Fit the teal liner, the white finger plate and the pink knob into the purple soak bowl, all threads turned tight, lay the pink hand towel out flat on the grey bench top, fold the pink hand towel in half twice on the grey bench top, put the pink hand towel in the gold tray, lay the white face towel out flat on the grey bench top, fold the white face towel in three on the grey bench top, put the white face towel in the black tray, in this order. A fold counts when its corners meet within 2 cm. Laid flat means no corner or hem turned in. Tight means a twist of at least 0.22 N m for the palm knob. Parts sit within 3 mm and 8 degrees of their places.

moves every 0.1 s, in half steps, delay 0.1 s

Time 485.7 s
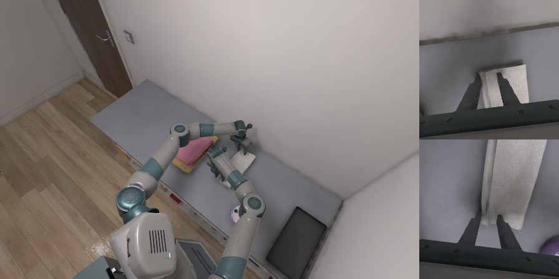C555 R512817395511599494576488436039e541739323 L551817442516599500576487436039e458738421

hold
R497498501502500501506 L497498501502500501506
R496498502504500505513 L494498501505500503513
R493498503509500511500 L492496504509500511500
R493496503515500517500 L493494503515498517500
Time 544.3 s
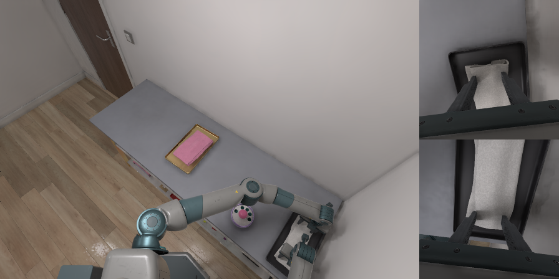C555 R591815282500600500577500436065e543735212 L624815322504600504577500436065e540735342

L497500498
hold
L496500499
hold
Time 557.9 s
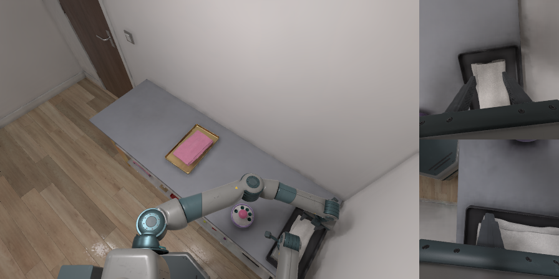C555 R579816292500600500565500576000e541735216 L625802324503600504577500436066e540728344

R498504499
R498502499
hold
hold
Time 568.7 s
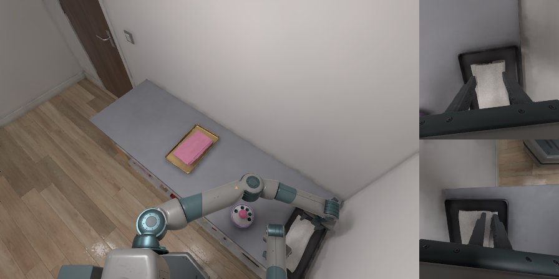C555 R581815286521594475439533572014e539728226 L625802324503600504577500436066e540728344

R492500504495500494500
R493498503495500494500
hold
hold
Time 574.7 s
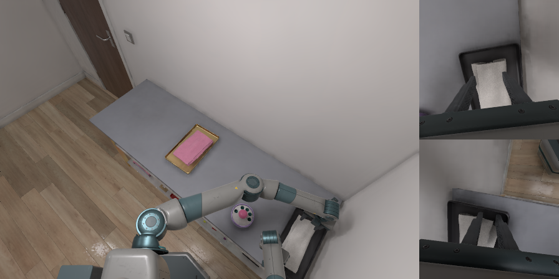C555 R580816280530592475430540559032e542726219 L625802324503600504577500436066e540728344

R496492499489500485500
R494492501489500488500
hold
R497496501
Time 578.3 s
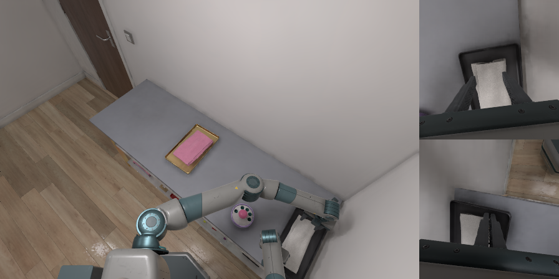C555 R580815280532591474430541559004e542725219 L625802324503600504577500436066e540728344

R494500501
hold
hold
hold
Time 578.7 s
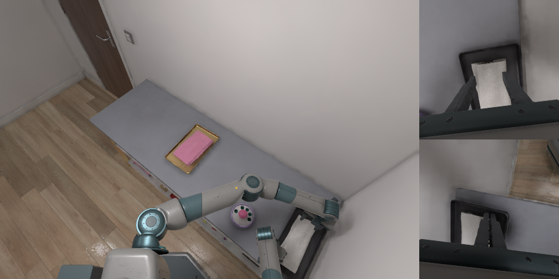C555 R580815281535589471432545557003e541725222 L625802324503600504577500436066e540728344

R498494499503500502500
R497490501505500506500
R499488502509500511500
R498486503511500515500
R497488505512500521500
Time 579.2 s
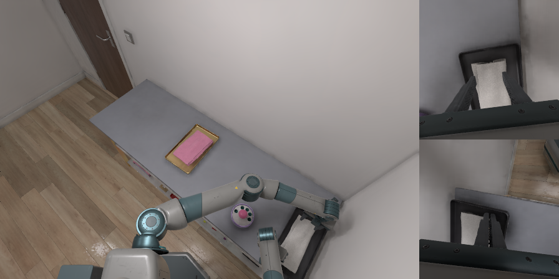C555 R580814281531591474430540559003e542724219 L625802324503600504577500436066e540728344

R497488508513500524500
R496492509513502526500
R496494509513502526500
R494496508513502526500
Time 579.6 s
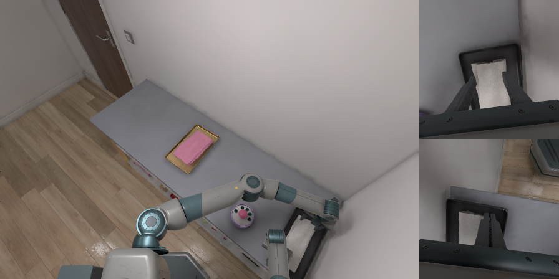C555 R580813283517597481426525562003e542726217 L625802324503600504577500436066e540728344

R494498508513502526500
R493500507512502525500
R494502505508502523500
R495500504506500516500
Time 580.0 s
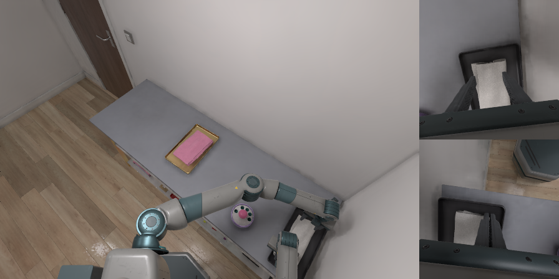C555 R579813284501599488424509564003e542729217 L625802324503600504577500436066e540728344

hold
R496498499502500501500
R497498498
hold
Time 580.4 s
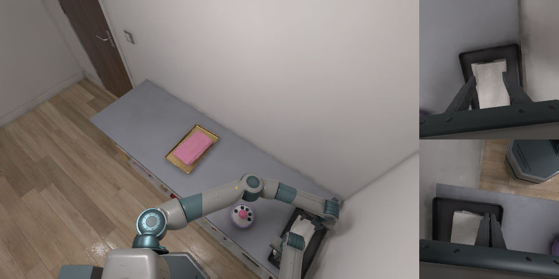C555 R579813285496599490423504564003e542729218 L625802324503600504577500436066e540728344

R499496497
R501490496
R503482495
R503472495498500499500
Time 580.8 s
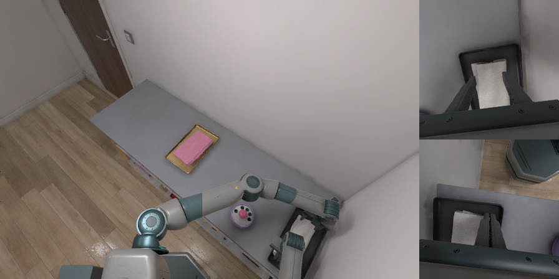C555 R579812285496599490423504564003e542729217 L625802324503600504577500436066e540728344

R503466495498500496500
R505462496496500495500
R505460496495498494500
R507462497493498493500
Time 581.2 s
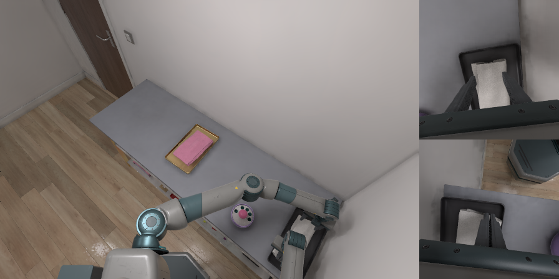C555 R581806284499599488423507564003e542725218 L625802324503600504577500436066e540728344

R505464496492498490500
R504470498493500493500
R501478498495500494500
R501486498
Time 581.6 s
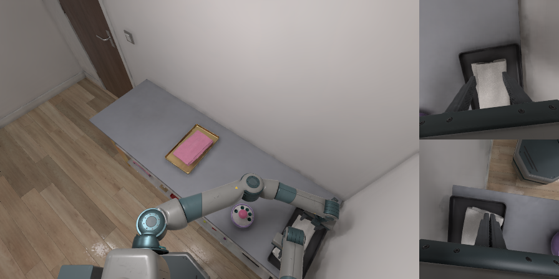C555 R582801284503599483423513563003e542721220 L625802324503600504577500436066e540728344

hold
hold
hold
R493504503505502503500
R490512508508504506500
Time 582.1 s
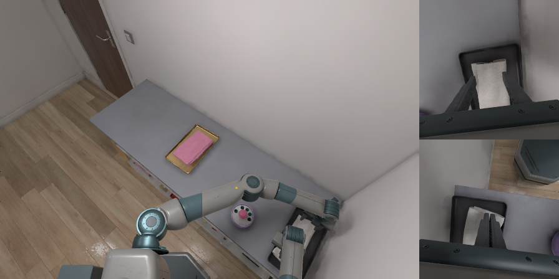C555 R582801285504599483424514563003e542720220 L625802324503600504577500436066e540728344

R486520510512508508500
R486524510512508508500
R487526508512508511500
R488528506512508511500
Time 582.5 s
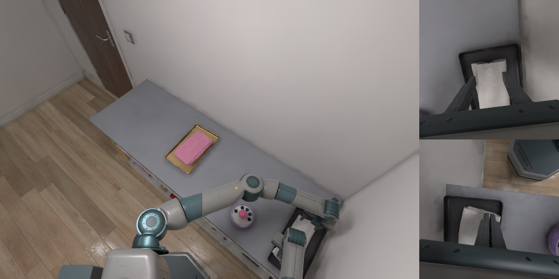C555 R580805287498599490426505567003e542724219 L625802324503600504577500436066e540728344

R488528506513508509500
R488528506512508508500
R491524506512506508500
R494520505510506507500
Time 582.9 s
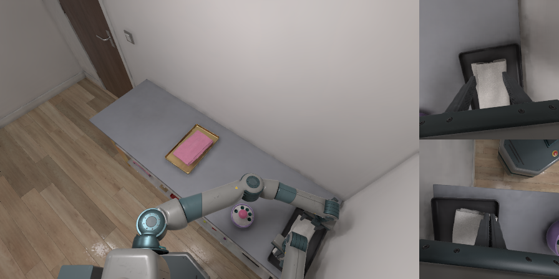C555 R579810288492600497429497570003e542729217 L625802324503600504577500436066e540728344

R496518502510506507500
R494516501
R497508501505504503500
hold
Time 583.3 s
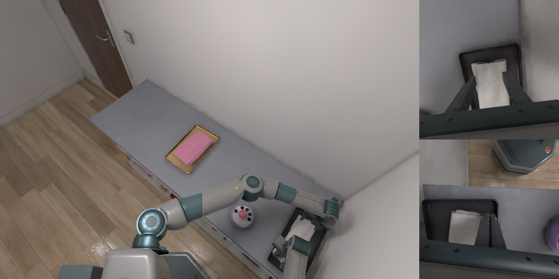C555 R578813289489599501431491572003e542732216 L625802324503600504577500436066e540728344

hold
R497498498
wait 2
R498500496502500501500
R498502496503500502500
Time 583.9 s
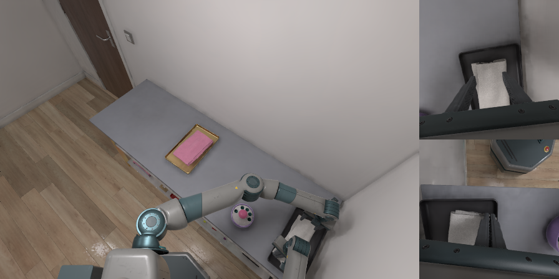C555 R578814289488599502432491572003e542732215 L625802324503600504577500436066e540728344

R498502496505500503500
R497502498505500503500
R497500498505500503500
R496500499505500503507
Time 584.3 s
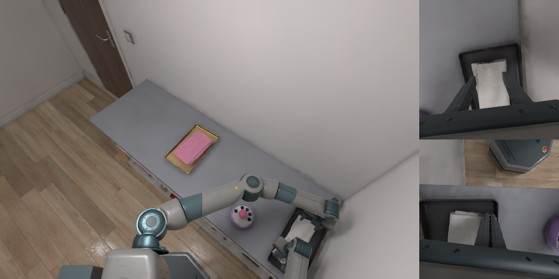C555 R578814289486599504432487572003e542733214 L625802324503600504577500436066e540728344

R496498499505500503500
R494498501505500503505
R493496503504500505500
R492496504504500505507
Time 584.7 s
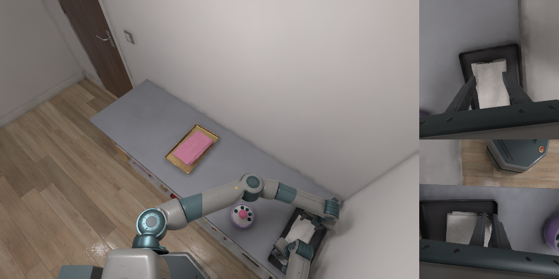C555 R578814289484598507432484572015e542734213 L625802324503600504577500436066e540728344

R491496506
R491496503503500502500
R492496502503500502500
hold
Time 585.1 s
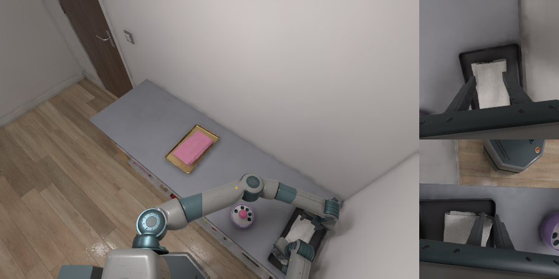C555 R577814290482598509433481571022e542734214 L625802324503600504577500436066e540728344

hold
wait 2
R497496498
R497494498
R497492498
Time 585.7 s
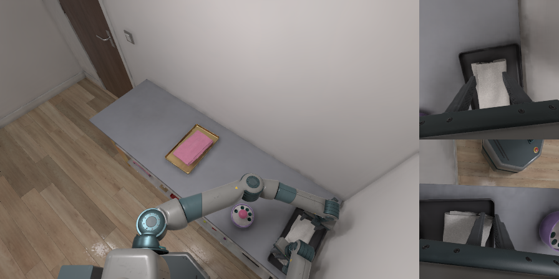C555 R577814290481598509433480571022e542734213 L625802324503600504577500436066e540728344

R497492498
R497490498
R497488498
R498486496
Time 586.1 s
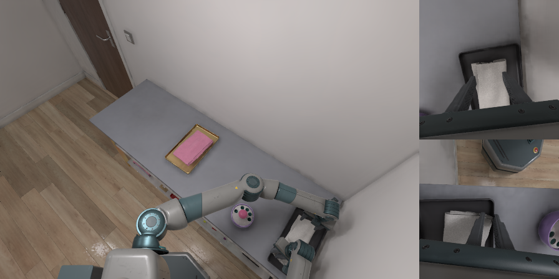C555 R577813290481598510433480571022e543734213 L625802324503600504577500436066e540728344

R499486497
R498482499499502497510
R499476502497502493500
R501470503494502488517
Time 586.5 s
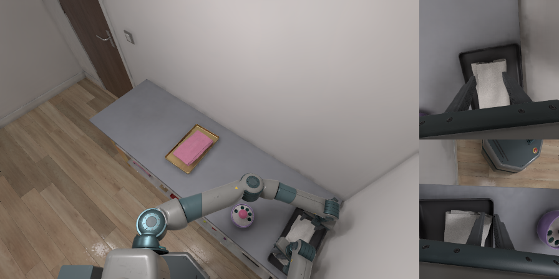C555 R577810290482598509433481572032e543732213 L625802324503600504577500436066e540728344

R502466504490502483500
R501464506489502480510
R503464507489502480500
R504466505489502480507
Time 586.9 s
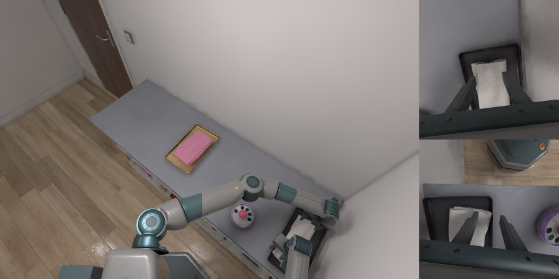C555 R578805292492600504433492573053e543726214 L625802324503600504577500436066e540728344

R504470505490502483500
R503478502490502486500
R502484501
hold
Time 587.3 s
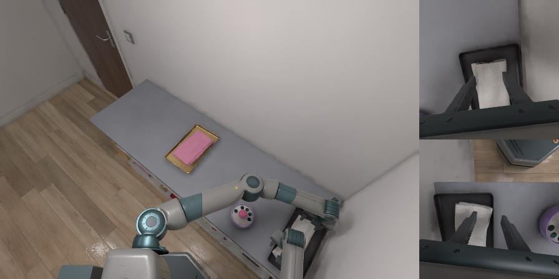C555 R579800293502600498433503574060e543722217 L625802324503600504577500436066e540728344

R498496499
hold
hold
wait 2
R493484500500500500504 L486484500500500500504
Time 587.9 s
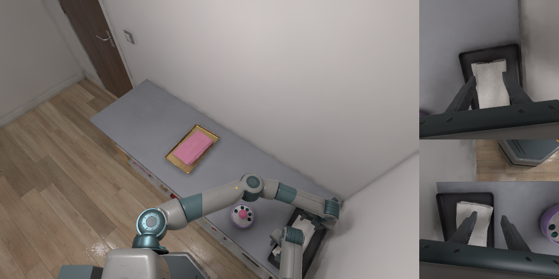C555 R579800293502600497433504575060e543721217 L625802324503600504577500436066e540728344

R485470504500500500513 L473468503500500500511
R477450508 L457450509499500502500
R470440511502500501508 L444438510499500502507
R469434510 L435430509498500503500
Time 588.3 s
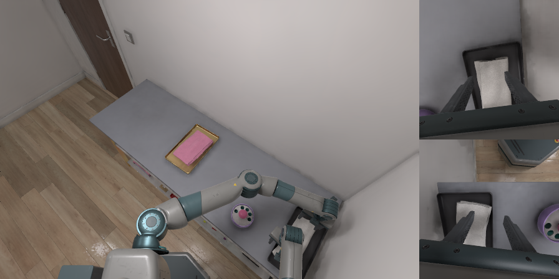C555 R577795294502600497433504575081e543717217 L620797325503600504577500436084e536725353

R469434510503500502508 L432428507498500503507
R469436510 L434428508
R466436513503500502508 L435428509498500503507
R464434514 L439428511495500504500
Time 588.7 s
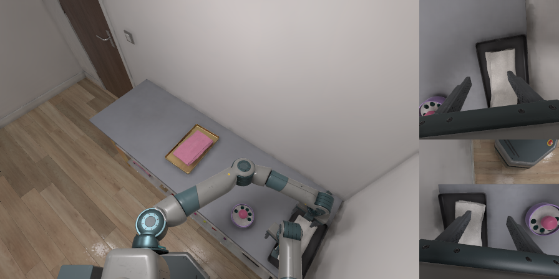C555 R571784296502600499433502575097e543711216 L609785326503600503577500436098e530720364

R463434515502500501503 L442430511
R468446512 L451442507
R477462508 L463458501498500503500
R486478503 L478476500
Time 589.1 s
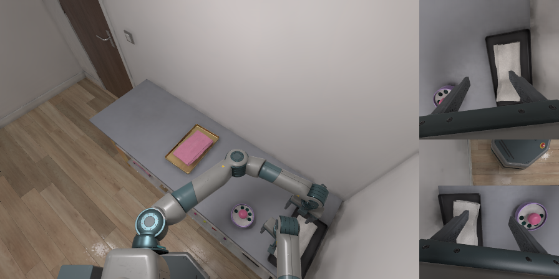C555 R566773299501600500433501575100e542705217 L600774328502600501577499436098e525716370

L490488498501500503505
hold
hold
L498498499500500500497
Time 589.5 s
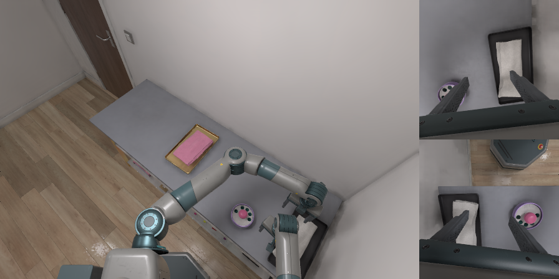C555 R565772300501600500433501575100e542705217 L598772328500600501577500436103e525716371

hold
hold
hold
hold
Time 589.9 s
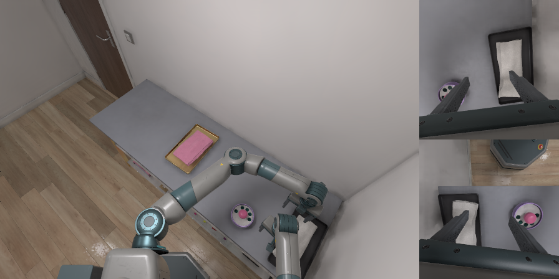C555 R565772300501600500433501575100e542705217 L598772329500600501577500436100e525716371

hold
hold
hold
hold
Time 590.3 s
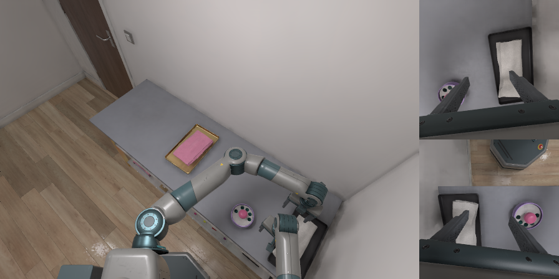C555 R565772300501600500433501575100e542705217 L598772329500600501577500436100e525716371

hold
hold
hold
hold
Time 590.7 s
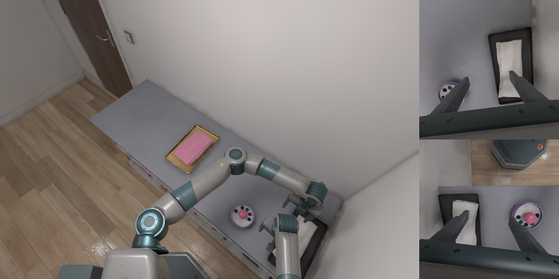C555 R565772300501600500433501575100e542705217 L598772329500600501577500436100e525716371

done
